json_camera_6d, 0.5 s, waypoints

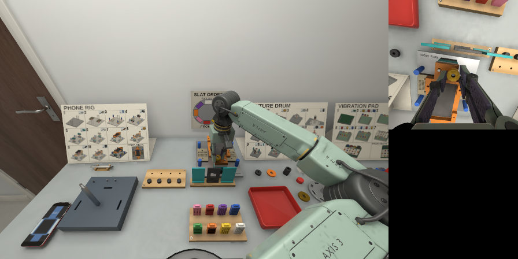R 103 113 581, 0 81 59, -99 8 -12, 27. Base. Head 0 36. Camera 557, 0 -81 -59
{"arm": {"position": [0.103, 0.113, 0.581], "rotation": [0.146, 0.583, -0.799, -0.989, 0.083, -0.121], "gripper": 0.027}, "base": [0.000, 0.000, 0.000], "head": [0.001, 0.628]}

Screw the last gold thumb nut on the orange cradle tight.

{"arm": {"position": [0.102, 0.113, 0.581], "rotation": [-0.868, 0.290, -0.402, -0.496, -0.511, 0.702], "gripper": 0.017}, "base": [0.000, 0.000, 0.000], "head": [0.002, 0.629]}
